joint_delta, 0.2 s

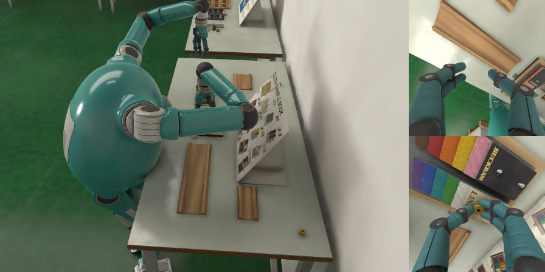R joints 102 32 -67 115 88 -97 97, 348 25 910, 0 -1 -100, 99 12 0, 9, tips 0 -13 145, 12 13 146, -12 13 146. L joints 80 89 -35 102 -79 109 -46, 450 380 1043, 0 0 -100, 13 -99 0, 40, tips 0 29 145, 12 -28 146, -12 -28 146. Torso joints 430. Base. Camera -58 -1113 1813, 26 72 -64, 94 -33 1

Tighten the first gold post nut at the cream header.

R495495505494498494752491t500509496i500492497m500495498 L500500500500500500500499t500500500i500500500m500500500 B500500500
